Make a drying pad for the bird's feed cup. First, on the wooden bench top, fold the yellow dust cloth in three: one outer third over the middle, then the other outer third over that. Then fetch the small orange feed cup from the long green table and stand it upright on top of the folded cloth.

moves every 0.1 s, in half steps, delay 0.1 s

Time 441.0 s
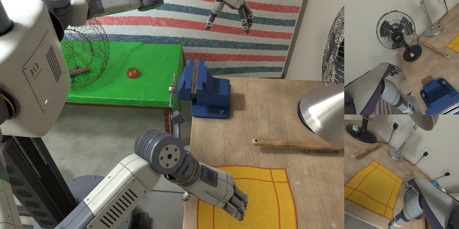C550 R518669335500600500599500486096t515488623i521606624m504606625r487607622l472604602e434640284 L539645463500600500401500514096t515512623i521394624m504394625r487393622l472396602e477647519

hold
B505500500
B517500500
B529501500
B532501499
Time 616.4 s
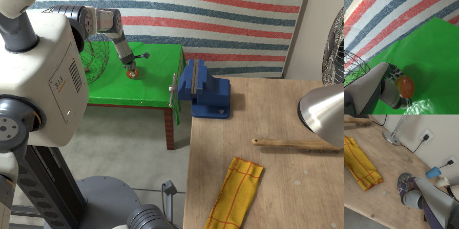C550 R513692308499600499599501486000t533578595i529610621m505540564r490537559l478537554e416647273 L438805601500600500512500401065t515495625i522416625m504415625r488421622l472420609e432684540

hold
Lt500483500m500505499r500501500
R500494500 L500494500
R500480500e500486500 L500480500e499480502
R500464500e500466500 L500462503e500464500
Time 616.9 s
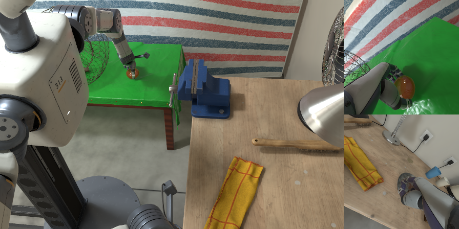C550 R513691308499600499599501486000t533578595i529610621m505540564r490537559l478537554e416647273 L438805601500600500512500401065t515497625i521417625m504416625r487422622l472420609e432683541

R500454500e500454500 L500452500e498454499
R500458500e500454500 L501458498e500460497
R500470500e500466500 L500470500e500472497
L500486500e501488498
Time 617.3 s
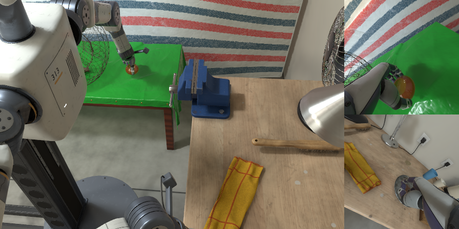C550 R513683308499600499599501486000t533578595i529610621m505540564r490537559l478537554e416638273 L438796601500600500512500401065t515497625i521417625m504416625r487422622l472420609e432675540

hold
hold
hold
Lt499483499m501505499
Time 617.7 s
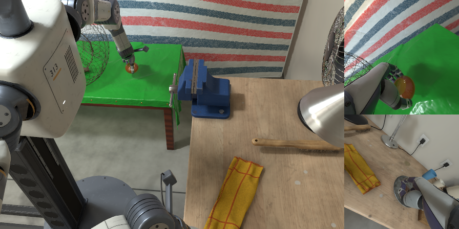C550 R513682308498600499599501486000t533578595i529610621m505540564r490537559l478537554e416638273 L438795601500600500512500401065t515497625i521417625m504416625r487422622l472420609e432674540

hold
L500500500
Le485500503
Le475502502
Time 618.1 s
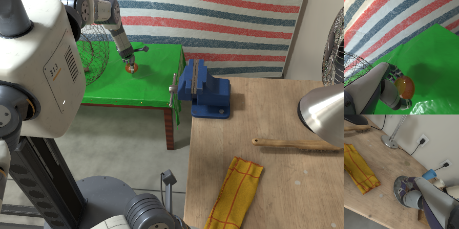C550 R513682308499600499599501486000t533578595i529610621m505540564r490537559l478537554e416638273 L438795601500600500512500401065t514497624i521417625m504416625r487422622l472420609e432674540

Le472502502
Le474504499
Le474504499
Le476506497
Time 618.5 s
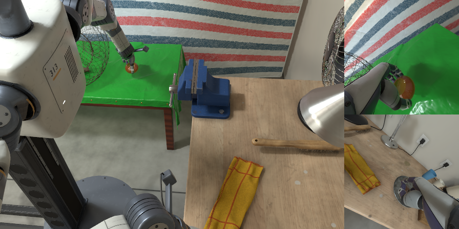C550 R513682308499600499599501486000t533578595i529610621m505540564r490537559l478537554e416638273 L438795601500600500512500401065t514497624i521417625m504416625r487422622l472420609e427675540

Le476506497
Le474508496
Le473510495
Le474510493
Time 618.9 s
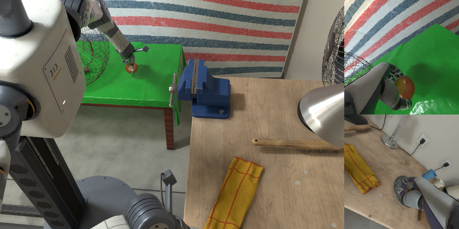C550 R513682308499600499599501486000t533578595i529610621m505540564r490537559l478537554e416638273 L438795601500600500512500401065t514497624i521417625m504416625r487422622l472420609e421676539

Le474512491
Le475514489
Le474514488
Le475516486
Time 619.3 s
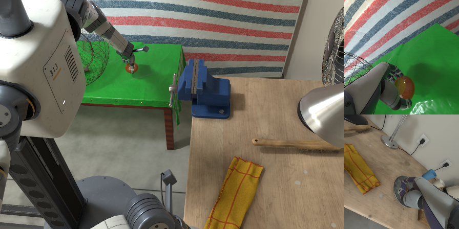C550 R513682308499600499599501486000t533578595i529610621m505540564r490537559l478537554e416637273 L438795601500600500512500401065t514497624i521417625m504416625r487422622l472420609e417678538

Le476518485
Le478518483
Le479520482
Le481522479
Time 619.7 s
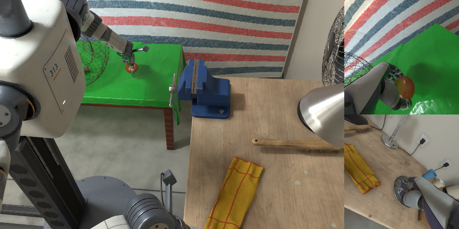C550 R513682308499600499599501486000t533578595i529610621m505540564r490537559l478537554e416638273 L438795601500600500512500401065t514497624i521417625m504416625r487422622l472420609e411682534

Le483524477
Le484524476
Le487526475
Lt501483500e490526472
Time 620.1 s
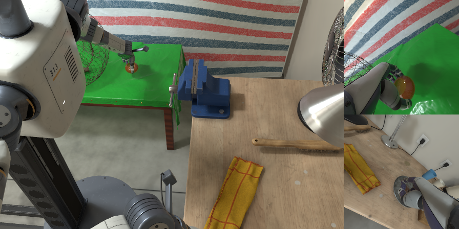C550 R513682308499600499599501486000t533578595i529610621m505540564r490537559l478537554e416638273 L438795601500600500512500401065t514497624i521417625m504416625r487422622l472420609e408687529

Le494526471
Le498526472
Le499526470
Le504526471
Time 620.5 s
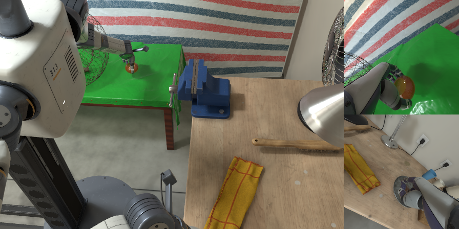C550 R513682308499600499599501486000t533578595i529610621m505540564r490537559l478537554e416638273 L438795601500600500512500401065t515497624i521417625m504416625r487422622l472420609e408692524

Le506526471
Le511526469
Le512526471
L514478491500504500500
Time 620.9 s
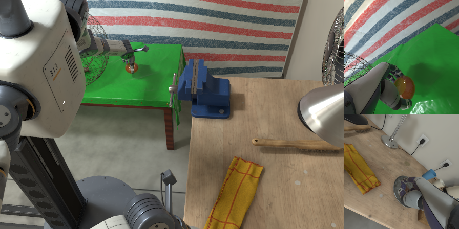C550 R513682308499600499599501486000t533578595i529610621m505540564r490537559l478537554e416638273 L439795601500600499512499401065t515497624i521417625m504416625r487422622l472420609e409697518

L531448479500508500500e457510470
L553416466502512501500e438502470
L568394458500514500500
L579382452500518500500
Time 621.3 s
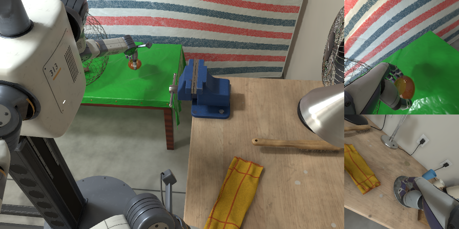C550 R513682308499600499599501486000t533578595i529610621m505540564r490537559l478537554e416637273 L448780595500600500505500400065t515497624i521417625m504416625r487422622l472420609e399698513

L581374449500520500500
L583376447498518499500
L583374447498518499500e487480521
L586374447498520499500e499478531
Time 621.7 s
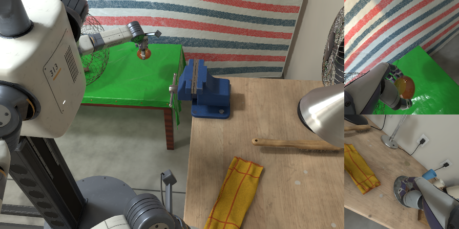C550 R513682308499600499599501486000t533578595i529610621m505540564r490537559l478537554e416638273 L462758587500600501494501400065t515497624i521417625m504416625r487422622l472420609e394697512

L584374446499520502500e513478537
L586372447497520500500e527480542
L586372447497518500500e539480547
L586372447497518500500e552476550
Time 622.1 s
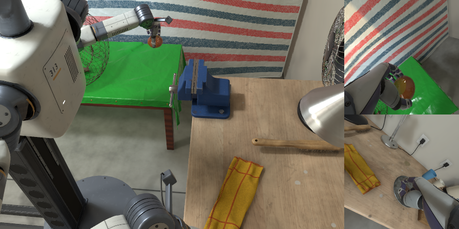C550 R513682308498600499599501486000t533578595i529610621m505540564r490537559l478537554e416638273 L480729575500600501479501402065t515497624i521417625m504416625r487422622l472420609e397692521

L584374449499520502500e562472554
L586372447500520500500e573466556
L586372447500520500500e585460558
L584372443497520500500e592452556
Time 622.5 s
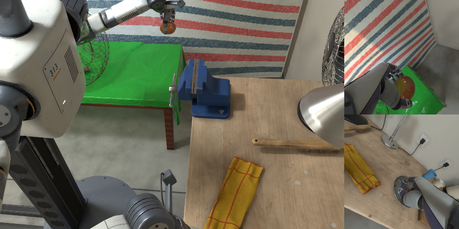C550 R513682308498600499599501486000t533578595i529610621m505540564r490537559l478537554e416638273 L495707566500600501468501405065t515497624i521417625m504416625r487422622l472420609e406687529

L583376437497520500500e597444553
L579386421500524500500
L575398404500532500500
L569416387500542500500e567408545
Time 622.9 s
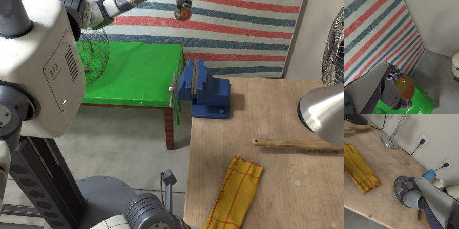C550 R513682308498600499599501486000t533578595i529610621m505540564r490537559l478537554e416638273 L511683552500600501454501411065t515497624i521417625m504416625r487422622l472420609e425677539

L563432372498548499500e550378552
L547456387497540500500e540390540
L532470414497530500500
L525480434497522500500
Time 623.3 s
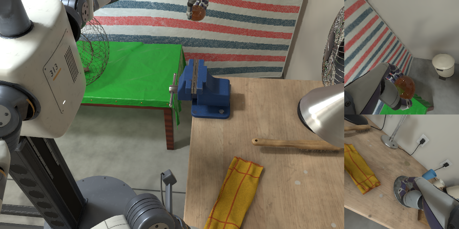C550 R513682308498600499599501486000t533578595i529610621m505540564r490537559l478537554e416638273 L522671529500600501431501428065t515497624i521417625m504416625r487422622l472420609e437656548

L524482442498520499500e526432509
L523482443498518499500e525436508
L524480439497520500500e541482493
L529476427497526500500
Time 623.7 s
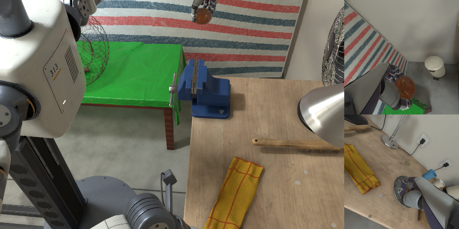C550 R513682308499600499599501486000t533578595i529610621m505540564r490537559l478537554e416638273 L527667516500600501421500439065t515497624i521417625m504416625r487422622l472420609e444643549

L534474415497528500500
L534472405498532499500e586542453
L534470381500538500500e592514452
L527470359500542500500e596492448
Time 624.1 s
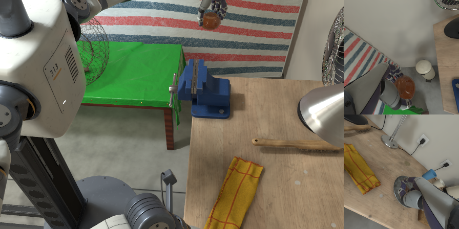C550 R513682308498600499599501486000t533578595i529610621m505540564r490537559l478537554e416638273 L534661497499600500409500458065t515497624i521417625m504416625r487422622l472420609e461652541

L517478343498540499500t502482500m499504500r501501499e595482439
L507488339498536499500e588476438
L496496340498532499500e583468434
L489500342498532499500e579472431
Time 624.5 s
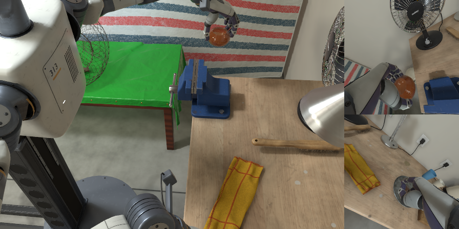C550 R513682308498600499599501486000t533578595i529610621m505540564r490537559l478537554e416637273 L536658469500600501402500480065t516496624i521417625m503416625r488423621l472420609e476649532

L486502342497532500500e575470422
L487502341499532502500e576478407
L489502342500532500500e570490394
L488506339500532500500e563500385
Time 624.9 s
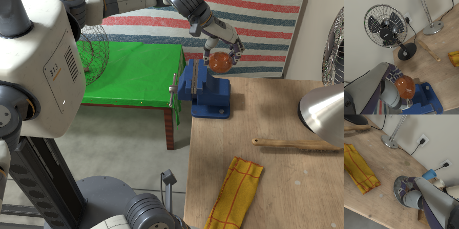C550 R513682308498600499599501486000t533578595i529610621m505540564r490537559l478537554e416638273 L533659433500600501400500505065t516496624i521417625m503416625r488423621l472420609e495643510

L492514342497532500500t500483500m501505500r500502500e550506384
L495524344497528500500e540508381
L500538347498520499500e531514376
L506550349498510499500e521514375
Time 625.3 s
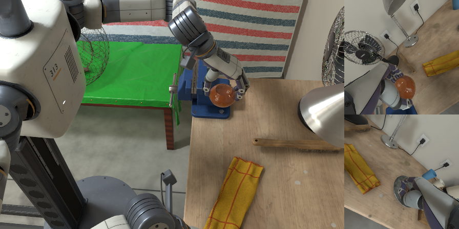C550 R513682308498600499599501486000t533578595i529610621m505540564r490537559l478537554e416638273 L532663402500600501403500523065t516497624i521417625m504416626r488423621l472420609e504644486

L512562352498506499500
L515568354500506500500
L517570358t499482500m500504499r500501500
L515574370497504500500
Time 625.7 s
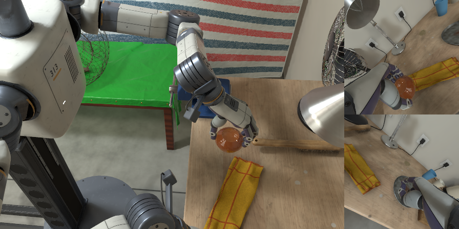C550 R513682308498600499599501486000t533578595i529610621m505540564r490537559l478537554e416638273 L535676372499600502404499528065t515497625i521417625m504416626r488423621l472420609e505647460

L511582399e484506417
L508588433498502499500e491492450
L506578468e496492480
L504560493e497508497
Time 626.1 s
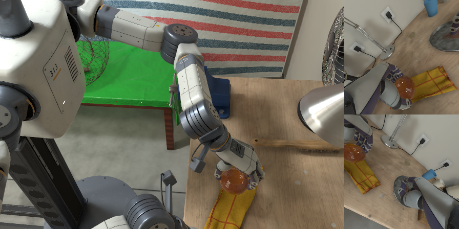C550 R513682308498600499599501486000t533578595i529610621m505540564r490537559l478537554e416638273 L536690357499600502404499530065t515496625i521417625m504416625r488423621l472420609e503648448

L503534503e498512509
Le499508507
L502502501498500499500
hold
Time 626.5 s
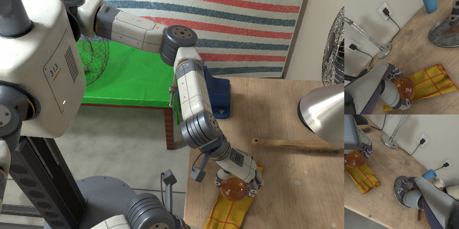C550 R513682308499600499599501486000t533578595i529610621m505540564r490537559l478537554e416638273 L537696357500600501404500529065t515496625i521417625m504416625r488423621l472420609e502649447

hold
L502504501
L502508501
L504512501
L504512501
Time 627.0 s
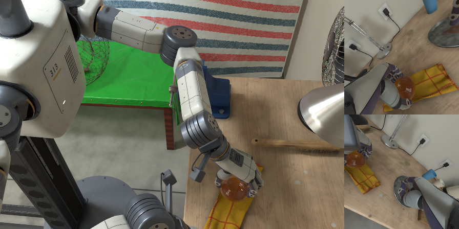C550 R513682308499600499599501486000t533578595i529610621m505540564r490537559l478537554e416638273 L537697357500600500404500529065t515496625i521417625m504416625r488423621l472420609e502650447

L502512501
L500510500
L500512500
L500512500
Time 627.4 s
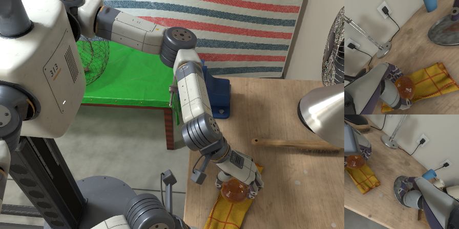C550 R513682308499600499599501486000t533578595i529610621m505540564r490537559l478537554e416638273 L537700357500600500404500529065t515496625i521417625m504416625r488423621l472420609e502651447

L500512500
L500512500
L500512500
L500512500
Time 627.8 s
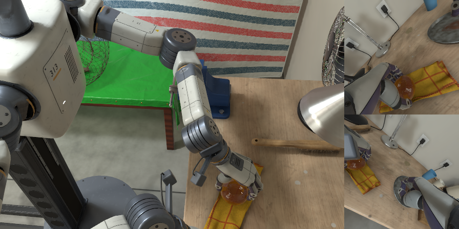C550 R513682308499600499599501486000t533578595i529610621m505540564r490537559l478537554e416638273 L537702357500600500404500529065t515497625i521417625m504416625r488423621l472420609e501652447

L500500500
hold
hold
hold
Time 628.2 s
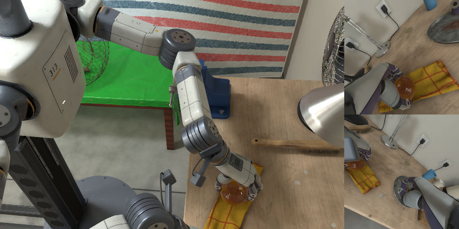C550 R513682308499600499599501486000t533578595i529610621m505540564r490537559l478537554e416638273 L538702357500600500404500529065t514497625i521417625m504416625r488423621l472420609e501652447

hold
hold
Lt501483500m501505500r500501500
Lt500492500i500505500m501502500
Lt500501500i500499500m500499500r500499500
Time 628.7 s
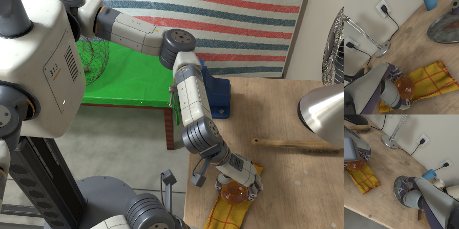C550 R513682308499600499599501486000t533578595i529610621m505540564r490537559l478537554e416638273 L537702357500600500404500529065t514497625i521417625m504416625r488423621l472420609e501652447

Lt500502500i500498500m499498500r500497500l500497500
Lt500504500i500496500m499496500r500495500l500496500
Lt500511500i500484500m500486500r500482500l500488498
Lt501513499i500482500m501480500r500475500l500482494
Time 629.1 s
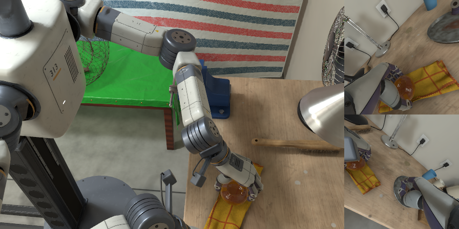C550 R513682308499600499599501486000t533578595i529610621m505540564r490537559l478537554e416638273 L537702357500600500404500529074t514501625i521413625m503412626r488418622l472416609e501652447

Lr500482500l500485495
Li500494498r500491500
Li500497499r500496500l500497498
Ll500497498
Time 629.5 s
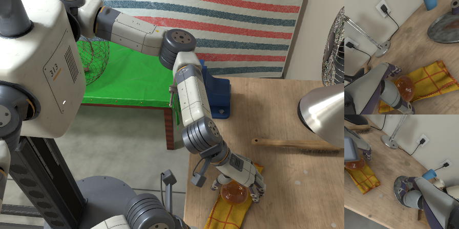C550 R513682308499600499599501486000t533578595i529610621m505540564r490537559l478537554e416638273 L537702357500600500404500529096t515512623i521396624m504394626r488395622l472398604e501652447

hold
hold
hold
hold
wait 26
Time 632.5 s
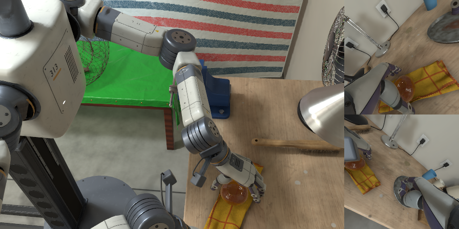C550 R513682308499600499599501486000t533578595i529610621m505540564r490537559l478537554e416638273 L538702357500600500404500529096t515512623i522394624m504394626r487393622l472397603e501652447

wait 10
L500490500
L500476500
L500454500e509468502
L500436500e513446503
L491418508e515438510
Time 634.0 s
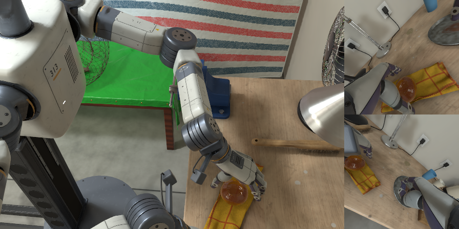C550 R513682308499600499599501486000t533578595i529610621m505540564r490537559l478537554e416638273 L537698357500600500404500529096t515512623i522394624m504394626r487393622l472397603e502650447

L476410519e514444523
L460412531
L448420542
L441426547
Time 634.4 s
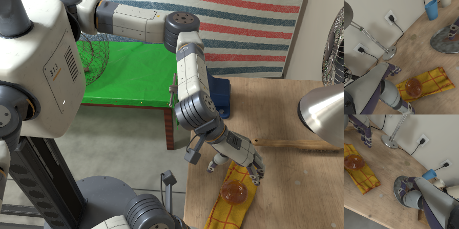C550 R513682308498600499599501486000t533578595i529610621m505540564r490537559l478537554e416638273 L533681360501600500404501529096t515512623i521394624m504394626r488393622l472397603e505639451

L438430547
L442438542
L453448536e505470528
L469466523
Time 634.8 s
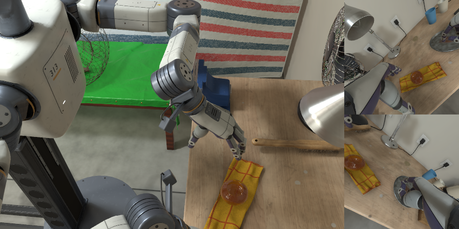C550 R513682308499600499599501486000t533578595i529610621m505540564r490537559l478537554e416638273 L520665370501600500404501529096t515512623i521394624m504394626r488393622l472397603e507632460

L485484511
hold
hold
hold
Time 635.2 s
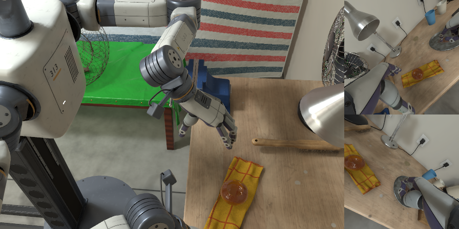C550 R513682308499600499599501486000t533578595i529610621m505540564r490537559l478537554e416638273 L517662373500600500404500529096t515512623i521394624m504394626r488393622l472397603e507630461

L500500500
hold
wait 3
Rt499491511i498499501m500499507r500499501
Rt496466527i495498502m500504531r500495515l501496507
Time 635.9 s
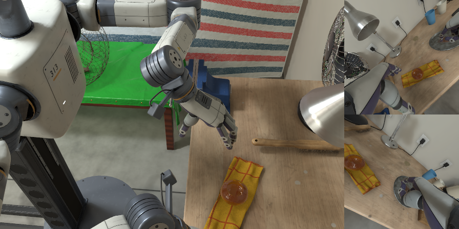C550 R513682308499600499599501486000t533577595i529610621m505540564r490537559l478537554e416638273 L517662373500600500404500529096t515512623i521394624m504394626r488393622l472397603e507630461

Rt490437530i494497503m499527553r499516550l501500532
Rt486425516i494496502m498559549r497550560l497528551
Rt486445502m499554527r498567540l492567538
Rt491470495m500533506r499553511l493564513
